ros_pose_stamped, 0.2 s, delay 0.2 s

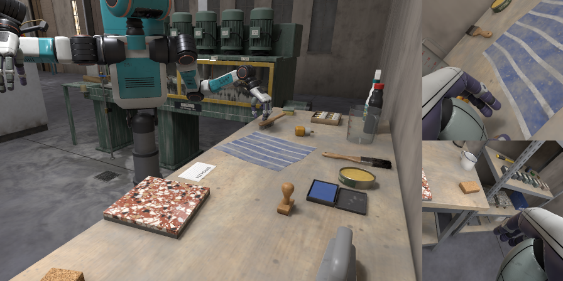R 378 -330 300, 0 0 -100, 100 0 0, 93, tips 15 -10 122, 21 103 119, 4 105 123, -13 105 119, -28 101 98. L 103 532 75, 0 0 -100, -87 -50 0, 33, tips 15 -23 122, 24 -72 123, 6 -71 123, -9 -31 78, -19 -32 71. Camera 1238 -27 411, -90 25 -34, 27 96 0
right_pose: {position: {x: 0.3785, y: -0.3305, z: 0.2995}, orientation: {x: -0.707, y: -0.707, z: 0.000, w: 0.000}}
right_gripper: {position: 0.0931}
right_thumb: {thumb_x: 0.0148, thumb_y: -0.0097, thumb_z: 0.1220}
right_index: {index_x: 0.0213, index_y: 0.1034, index_z: 0.1191}
right_middle: {middle_x: 0.0039, middle_y: 0.1051, middle_z: 0.1229}
right_ring: {ring_x: -0.0125, ring_y: 0.1054, ring_z: 0.1195}
right_little: {little_x: -0.0284, little_y: 0.1015, little_z: 0.0984}
left_pose: {position: {x: 0.1031, y: 0.5321, z: 0.0753}, orientation: {x: 0.866, y: -0.500, z: 0.000, w: 0.000}}
left_gripper: {position: 0.0331}
left_thumb: {thumb_x: 0.0152, thumb_y: -0.0234, thumb_z: 0.1218}
left_index: {index_x: 0.0235, index_y: -0.0717, index_z: 0.1230}
left_middle: {middle_x: 0.0064, middle_y: -0.0714, middle_z: 0.1228}
left_ring: {ring_x: -0.0086, ring_y: -0.0312, ring_z: 0.0785}
left_little: {little_x: -0.0186, little_y: -0.0319, little_z: 0.0707}

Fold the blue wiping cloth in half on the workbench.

right_pose: {position: {x: 0.3787, y: -0.3306, z: 0.2993}, orientation: {x: -0.707, y: -0.707, z: 0.000, w: 0.000}}
left_pose: {position: {x: 0.1243, y: 0.5145, z: 0.0341}, orientation: {x: 0.864, y: -0.503, z: -0.001, w: 0.001}}
left_gripper: {position: 0.0206}
left_thumb: {thumb_x: 0.0154, thumb_y: -0.0340, thumb_z: 0.1194}
left_index: {index_x: 0.0235, index_y: -0.0654, index_z: 0.1218}
left_middle: {middle_x: 0.0064, middle_y: -0.0657, middle_z: 0.1215}
left_ring: {ring_x: -0.0086, ring_y: -0.0312, ring_z: 0.0774}
left_little: {little_x: -0.0175, little_y: -0.0319, little_z: 0.0693}
